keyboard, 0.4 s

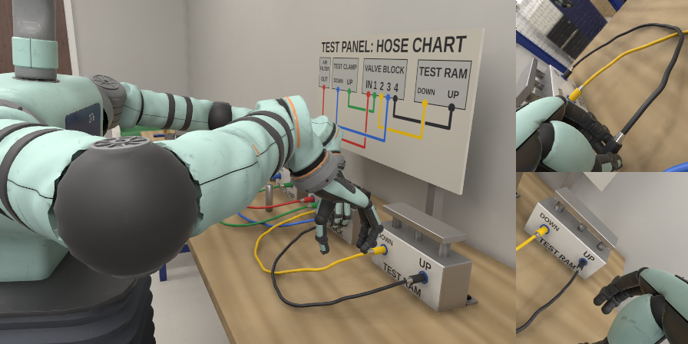R 124 269 556, 0 100 0, 99 0 17, 44, tips 13 11 104, 20 68 105, 6 68 105. L 170 361 863, 0 100 0, -33 0 94, 7, tips 13 -29 104, 18 -49 105, 4 -48 105. Base. Camera 411, 0 27 96, 100 0 0

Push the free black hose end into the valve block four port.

L> d4 f2 x7 thumb -1 1 0
